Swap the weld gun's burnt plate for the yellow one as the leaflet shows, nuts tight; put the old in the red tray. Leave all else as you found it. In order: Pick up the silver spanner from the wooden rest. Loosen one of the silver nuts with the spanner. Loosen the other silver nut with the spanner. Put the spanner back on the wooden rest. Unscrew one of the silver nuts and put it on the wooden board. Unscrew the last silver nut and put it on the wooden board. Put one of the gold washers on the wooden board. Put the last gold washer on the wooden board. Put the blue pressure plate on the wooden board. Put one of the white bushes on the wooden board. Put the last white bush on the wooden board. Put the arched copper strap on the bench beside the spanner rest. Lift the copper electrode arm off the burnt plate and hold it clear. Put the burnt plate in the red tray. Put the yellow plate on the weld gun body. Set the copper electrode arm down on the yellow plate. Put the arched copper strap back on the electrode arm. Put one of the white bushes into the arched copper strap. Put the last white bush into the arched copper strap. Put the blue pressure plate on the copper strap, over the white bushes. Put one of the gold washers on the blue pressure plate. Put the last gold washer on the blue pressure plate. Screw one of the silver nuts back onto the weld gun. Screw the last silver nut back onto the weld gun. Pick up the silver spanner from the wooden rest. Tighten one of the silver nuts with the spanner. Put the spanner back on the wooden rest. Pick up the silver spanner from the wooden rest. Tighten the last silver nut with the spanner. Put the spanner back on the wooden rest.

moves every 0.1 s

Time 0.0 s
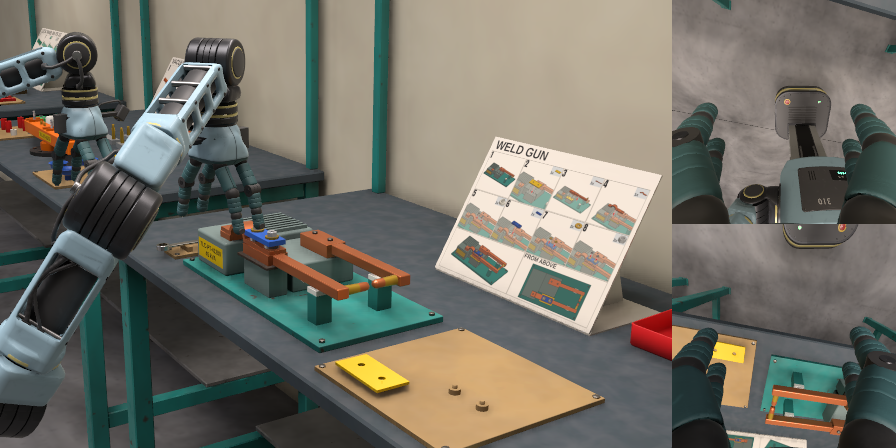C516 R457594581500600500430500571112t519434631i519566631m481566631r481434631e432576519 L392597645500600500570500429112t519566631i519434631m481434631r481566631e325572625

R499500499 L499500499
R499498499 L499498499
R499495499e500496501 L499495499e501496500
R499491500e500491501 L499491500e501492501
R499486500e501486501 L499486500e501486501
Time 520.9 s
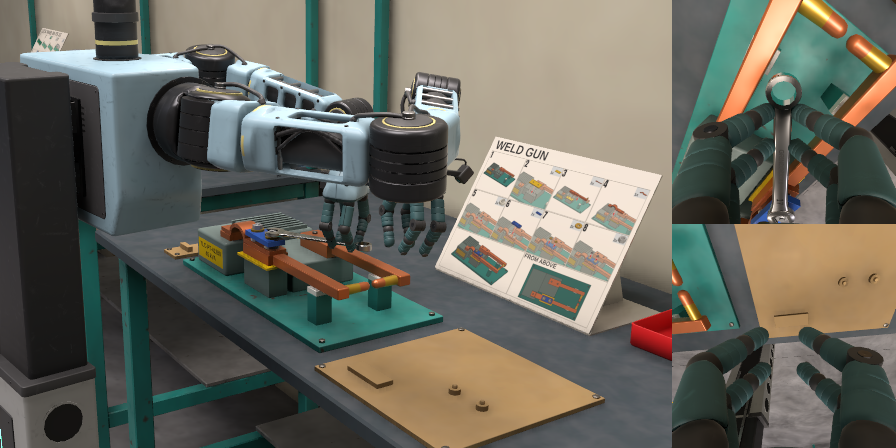C516 R527607588484598492545500410025t519479631i519521632m481520631r481480631e518559517 L504625648498600502454500411012t519513630i519486631m481485631r481512630e440555686

hold
L495499494500501501500i500530483
L494499493500503501500e502499497
Le502498497
L495498493
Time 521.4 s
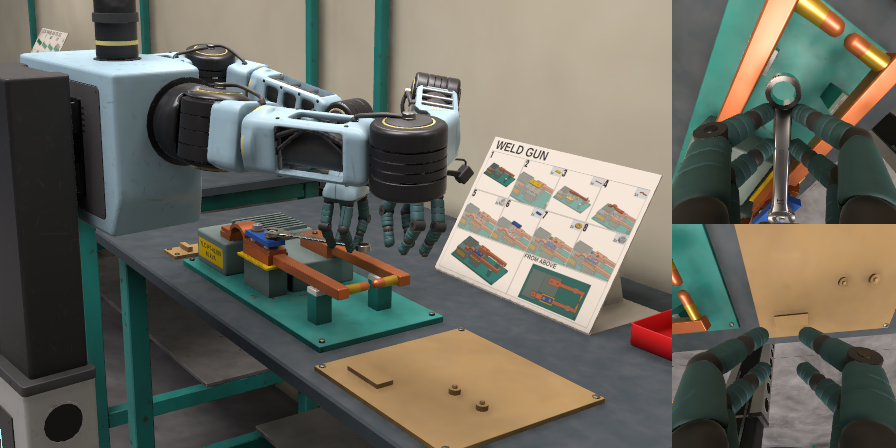C516 R527607588484598492545500410025t519479631i519521632m481520631r481480631e518559517 L504625648498600502453501412012t519513630i519485631m481485631r481512630e440554686

hold
hold
L495498493499501500500
L494499492499502500500
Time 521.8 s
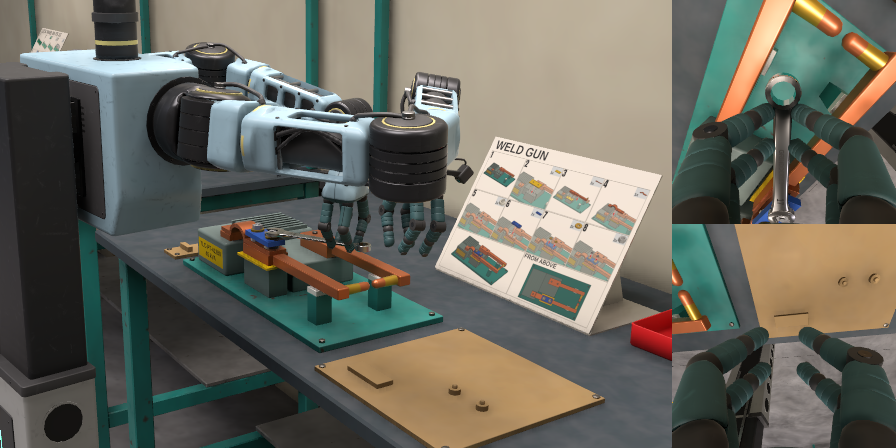C516 R527607588484598492545500410025t519479631i519521632m481520631r481480631e518559517 L504625648498600502452501412012t519513630i519485631m481485631r481512630e440554685

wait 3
Lt500488495r500476487
hold
hold
L494498493499501501500
L494498492499502501500
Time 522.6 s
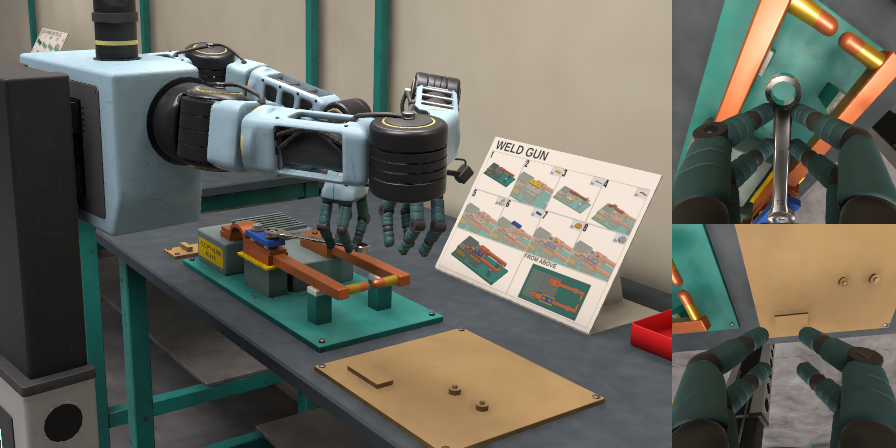C516 R527607588484598492545500410025t519479631i519521632m481520631r481480631e518559517 L504625647498600502451501413012t519513630i519485631m481485631r481512630e440554686

hold
L495499494500502501500
L495499494
hold
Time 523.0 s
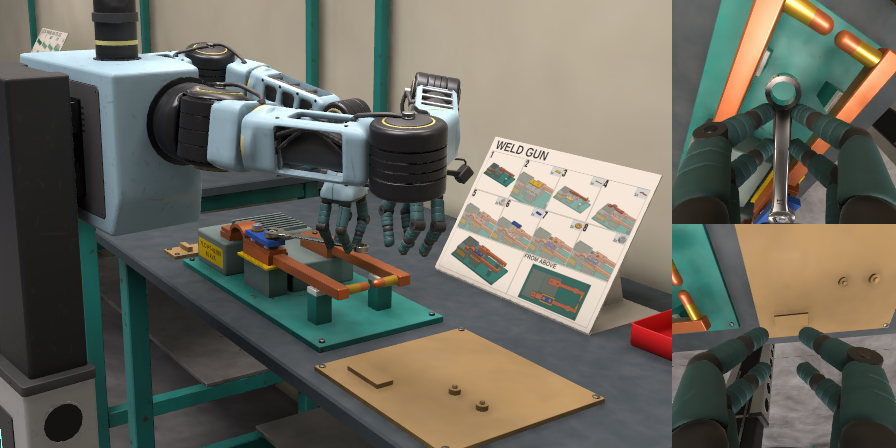C516 R527607588484598492545500410025t519479631i519521632m481520631r481480631e518559517 L503625647498600502449500414012t519513630i519485631m481485631r481512630e440554685

hold
L494498494499501501500
L494498493499502501500
hold
L494499493
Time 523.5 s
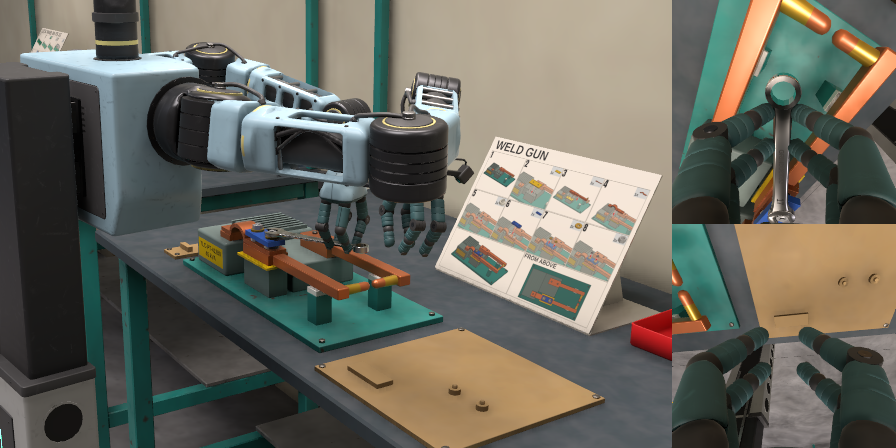C516 R527607588484598492545500410025t519479631i519521632m481520631r481480631e518559517 L503625646498600502448500414012t519513630i519485631m481485631r481512630e440554685

hold
hold
hold
L494498494500502500500i500531482m500530483r500477488
L494498493
